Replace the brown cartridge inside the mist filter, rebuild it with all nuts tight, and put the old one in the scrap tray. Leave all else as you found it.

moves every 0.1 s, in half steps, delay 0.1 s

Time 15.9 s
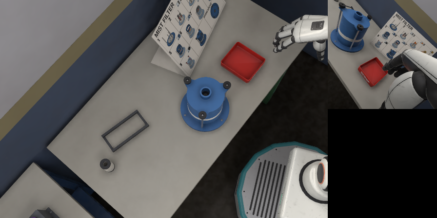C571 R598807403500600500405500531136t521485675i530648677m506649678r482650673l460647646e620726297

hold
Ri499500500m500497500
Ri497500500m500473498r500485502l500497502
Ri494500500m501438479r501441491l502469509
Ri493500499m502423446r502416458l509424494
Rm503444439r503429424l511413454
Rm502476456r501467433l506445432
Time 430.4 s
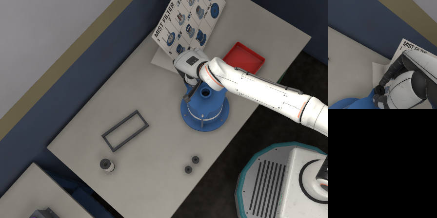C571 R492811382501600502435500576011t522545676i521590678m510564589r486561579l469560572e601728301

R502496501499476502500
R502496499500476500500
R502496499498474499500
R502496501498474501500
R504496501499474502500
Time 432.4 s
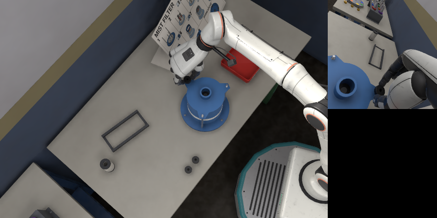C571 R493811383499600502412500453011t521545676i521590678m510564589r486561579l469560572e587739325

R502500499499470498500
R502500499497470497500
R502500499497468497500
R502500499499474498500
R502498499498486499500
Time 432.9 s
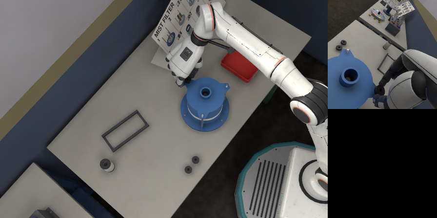C571 R493811383499600502429500429011t521545676i521590678m510564589r486561579l469560572e581747332

hold
hold
R502498499500500500500
hold
R502496499
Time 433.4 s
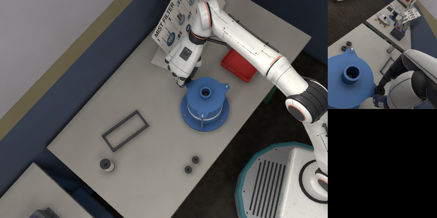C571 R493811383498600501432500426011t521545676i521590678m510564589r486561579l469560572e580747333

hold
R502496499
hold
R501496498
R501494498
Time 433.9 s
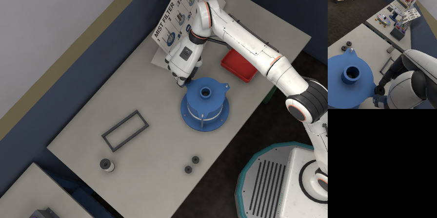C571 R493811383498600501432500426011t521545676i521590678m510564589r486561579l469560572e580747333

hold
hold
R502496499
hold
hold
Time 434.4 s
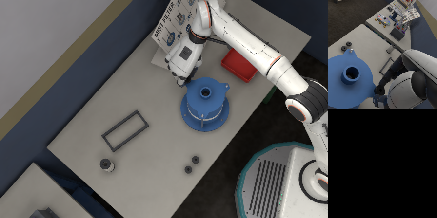C571 R493810383498600501432500426011t521545676i521590678m510564589r486561579l469560572e580747333

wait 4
R501496498t501512496i502487496
R501490498t501513496i502486496
R501488496t501514496i502485496
R503486497
R502486499
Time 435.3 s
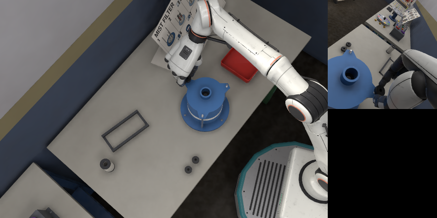C571 R493808383498600501432500426010t521545676i522590678m510564589r486561579l469560572e580747333

R502486499
hold
hold
hold
R501490498
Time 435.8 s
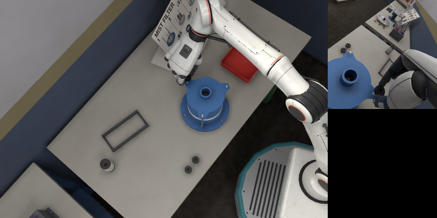C571 R493806383498600501432500426010t521545676i522590678m510564589r486561579l469560572e580747333

R500482500
R502470499
R502460494
R498460472500502500500
R493468448500504500500
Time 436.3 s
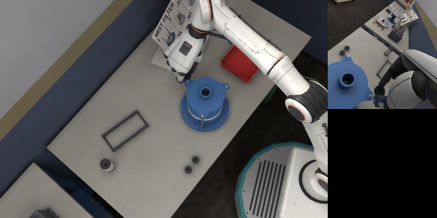C571 R493799381498600501432499427010t521545676i522590678m510564589r486561579l469560572e581746332

R491482426500504500500
R489492417500506500500
R488496415500506500500
R488496413500506500500
R488496413499506502500
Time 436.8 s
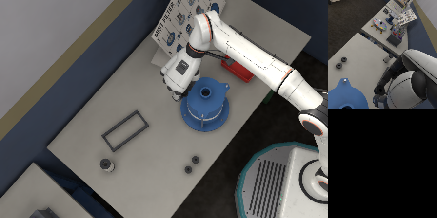C571 R490796359499600501428500431010t521545676i522590678m510564589r486561579l469560572e587736317

R486496414499506502500
R488496415499504502500
R490496416499504502500
R492496416499506502500
R492498416499506502500
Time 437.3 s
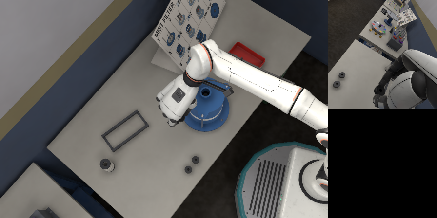C571 R486796335499600502424500435010t521545676i522590678m510564589r486561579l469560572e594730304

R492498416499506502500
R492498416
R491498418499504502500
R488498419499506502500
R489498417498506501500
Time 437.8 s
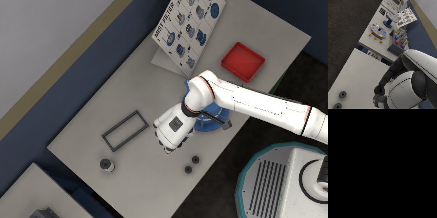C571 R483796312499600502421500439010t521545676i522590678m510564589r486561579l469560572e601728296

R489502417498506501500
R489512417499506502500
R491526426499506502500
R493550446499506502500
R496570465499504502500
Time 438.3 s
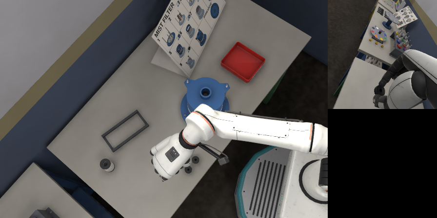C571 R480803292499600502417501444010t521545676i522590678m510564589r486561579l469560572e604727292

R498580485498504501500
R499582498499506502500
R501582502
R506582502499502502500
R505584504
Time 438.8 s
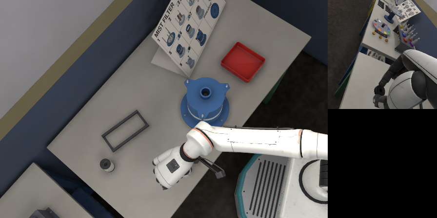C571 R479826289499600502415501447010t521545676i522590678m510564589r486561579l469560572e600728292

R503584503
R501582502
R503576505
R503560505
R503546503
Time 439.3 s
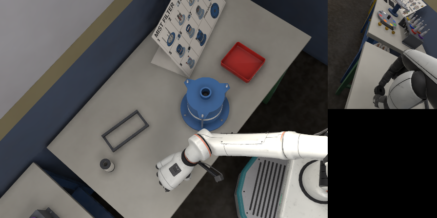C571 R479847290499600502415500447010t521545676i522589678m510564589r486561579l469560572e591730294

R502530501
R502518501
R502506501
hold
hold
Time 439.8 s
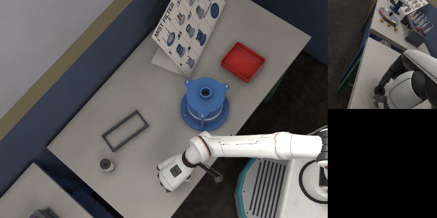C571 R479852290499600502415500447010t521545676i522589678m510564589r486561579l469560572e589731295

Rt502514497
hold
R501498502
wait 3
R502500501
R502502501
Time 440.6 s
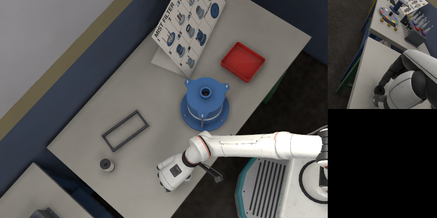C571 R479852290499600502415500447010t522545677i522590678m510564589r486561579l469560572e589731295

R504504501
R504504501
R502504501
R500504500
R502504501
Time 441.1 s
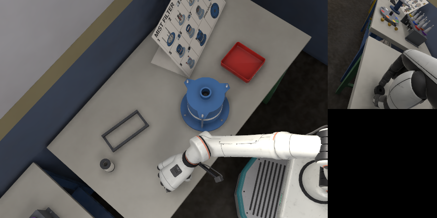C571 R479853290499600502415500447010t522545677i522590678m510564589r486561579l469560572e588731295

R502502499
R504502499
R502502499
R502502501
R502502501
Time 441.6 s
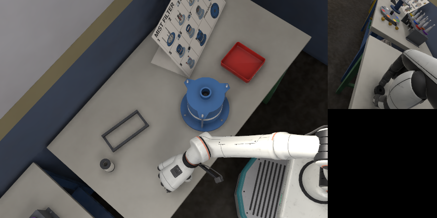C571 R479855289499600502415500447010t522545677i522590678m510564589r486561579l469560572e587731295

R502504501
R502504501
R502498501
hold
hold
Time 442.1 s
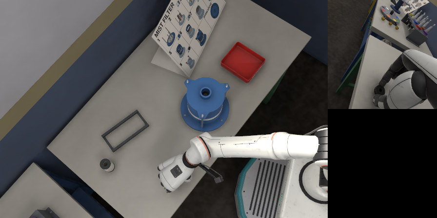C571 R479855290499600502415500447010t522545677i522590678m510564589r486561579l469560572e587732295

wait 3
Rt501511497i502488497
Rt500504499i500496499
Rt500499500i500501500
Rt500499500i500501500
Rt500498500i500502500
Rt500498500i500502500
Rt500494500i500505500m500499502r500499501l500499501
Rt500490500i500507500m500497505r500498506l501498505
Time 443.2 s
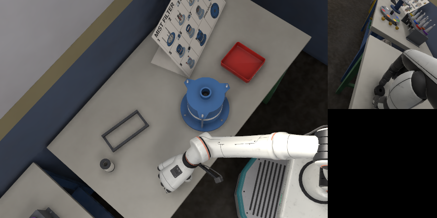C571 R479855290499600502415500447016t521541677i522594678m510564589r486561579l469560572e587732295

Rt500490500i500506500m500496508r500498505l500498504
Rt500495500m499498510r500498509l501498508
Rt500499500m499500509r500500506l500499505
Rt500501500i500501500m499503506r500500505l500500504
Rm500502505r500500503l500500502
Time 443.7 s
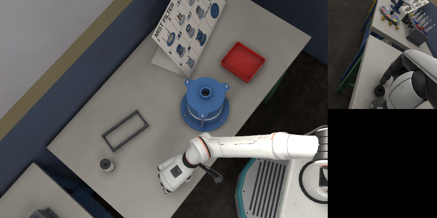C571 R479855290499600502415500447026t521533677i522600678m509561602r486558590l469557581e587732295

Rt500501500m500501503r500500503l501500502
Rr500500503
Rm500500501r500499502l501500502
Rl500499502
hold
R502492501l500499501
R502486501
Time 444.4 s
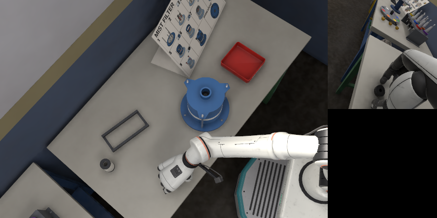C571 R479855290499600502415500447026t521534677i522601678m509562605r486557594l469556584e587731295

R502472501i500498500
R502458501
R502440501
R502428499
R502418499500502500500
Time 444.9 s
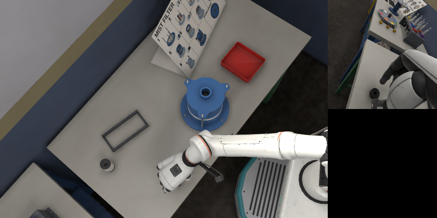C571 R479844289498600502415500447025t521534677i522599678m509562605r486557594l470555585e594729294

R502412501500504500500
R500410500499504498500
R500410500499504498500
R500410500501504498500
R501410502500504500500
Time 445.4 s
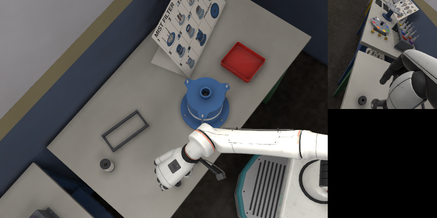C571 R479820289499600501413499450025t521534677i522599678m509562605r486557594l470555585e604727292

R507414512498504499500
R513418527499504498500
R519432547501504498500
R526450566
R532472581499504498500
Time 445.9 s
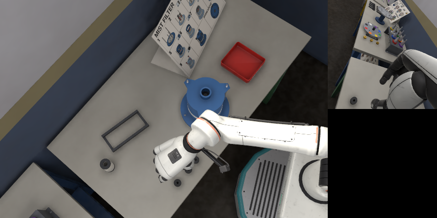C571 R482799297499600501412499453025t521534677i522599678m509562605r486557594l470555585e609726291

R533486585
R535494587501504498500
R535498587501504498500
R535502586501504498500
R535504586501504498500
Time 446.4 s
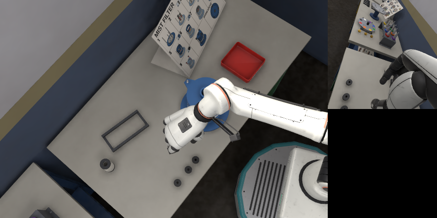C571 R491796320499600500410499457025t521534677i522599678m509562605r486557594l470555585e611726293

R536502584501504498500
R534502581501504498500
R532502582501504498500
R532502582501504498500
R534500581501504498500
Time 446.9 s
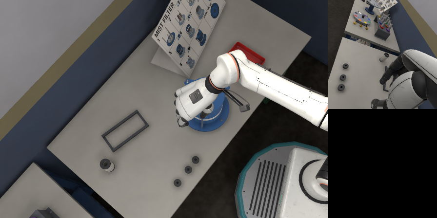C571 R499796342499600500408499460025t521534677i522599678m509562605r486557594l470555585e608727297

R537498580
R535500577502502499500
R532502576
R525502562501502498500
R517502547
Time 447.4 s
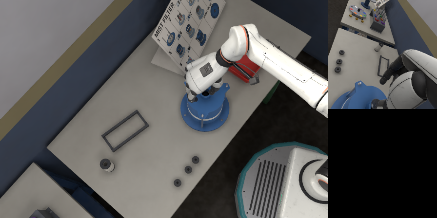C571 R508796364499600500407499462025t521534677i522599678m509562605r486557594l470555585e605728305

R508506528
R503510511
R502506501
hold
hold
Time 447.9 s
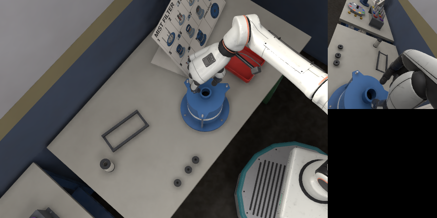C571 R510798369500600500407500463025t521534677i522599678m509562605r486557594l470555585e604729307

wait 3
R501500498
hold
hold
R501498498
hold
hold
Rt500499500i500502500m500500501
Rt500490502i501513503m499502511
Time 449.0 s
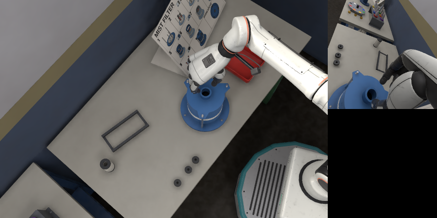C571 R509798369500600500407500463026t521534677i522599678m509562605r486557594l470555585e604729307

Rt500473503i503529503m498516545
Rt500460500i508540500m496556567
Rt500462496i508532496m498575556
Rt500476495i508520495m502567526
Rt500489497m503537504
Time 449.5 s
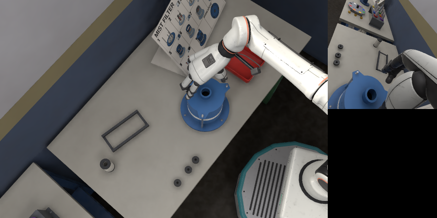C571 R509798369500600500407500463128t521488676i531641679m506634678r486557594l470555585e604729307

Ri503508498m503516500
hold
hold
hold
hold
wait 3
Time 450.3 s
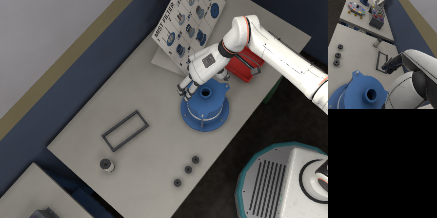C571 R510798369500600500407500463136t521484675i534649677m509649678r486557594l470555585e604729307

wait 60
R502506499t500511502i500492501m500495500
R502514499t500516502i500487501m500489500
R501522498t500516501i500486501m500489500
R501526496t500511500i500489500m500489500
R501530496t500510500i500489500m500489500
R503530497t500513500i500490500m500488500
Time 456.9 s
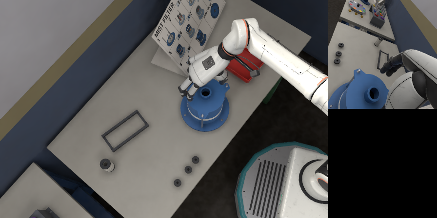C571 R510803368500600500407500463109t521503677i534631678m509635678r486557594l470555585e603729307

R503528497t500512500i500489500m500488500
R502526499502498501500t500510500i500489500m500488500
R502522499t500509500i500489500m500488500
R502516499t500507500i500496500m500488500
Rt500502500i500495500m500495500
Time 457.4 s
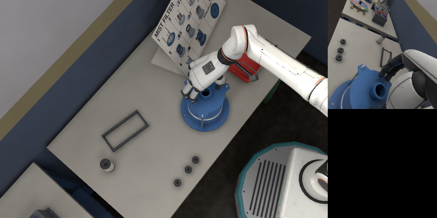C571 R510811368500600501408500462073t521520677i533614678m509616678r486557594l470555585e603729308

R501500498t500502500m500496500
R501498498t500501500
Rt500507499i500496499m500495499r500500497l501501497
Rt500503500i500496500m500496500r499500500l501500500
Rt500504500i500495500m500495500r500500501
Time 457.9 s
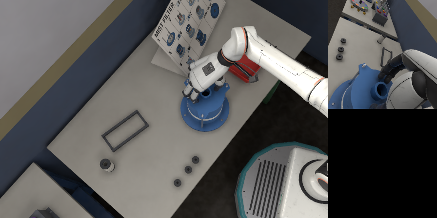C571 R510812368500600501407500462062t521525676i533608678m509608678r486557592l470556583e603729308

Rt500503500i500496500m500495500
Rt500504500i500495500m500495500
Rt500504500i500495500m500495500
Rt500504500i500495500m500495500
Rt500504500i500495500m500495500
